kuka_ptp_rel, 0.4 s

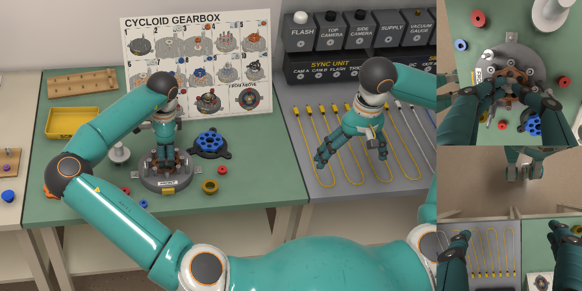R joints 139 66 -47 117 131 -115 7, 346 -136 205, 0 0 -100, 0 100 0, 126, tips 0 -75 146, 12 74 147, -12 74 147. L joints 136 84 -87 102 -71 94 47, 520 274 60, -1 0 -100, 100 0 -1, 8, tips 0 13 145, 12 -12 146, -12 -13 146. Torso joints 279. Base. Camera -418 302 1081, 68 -12 -72, -13 -99 4

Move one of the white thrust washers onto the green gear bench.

R: PTP_REL {A1 -0.02, A2 0.05, A3 0.02, A4 0.05, A5 0.02, A6 0.02, A7 -0.01}
L: PTP_REL {A1 2.61, A2 -0.69, A3 1.87, A4 -2.77, A5 1.68, A6 4.47, A7 -0.54}
L: GRIP(0.0)
L: SET_thumb({thumb_x 0.0, thumb_y -4.2, thumb_z -3.1})
L: SET_index({index_x 0.0, index_y 2.9, index_z -0.9})
L: SET_middle({middle_x 0.0, middle_y 3.7, middle_z -1.8})
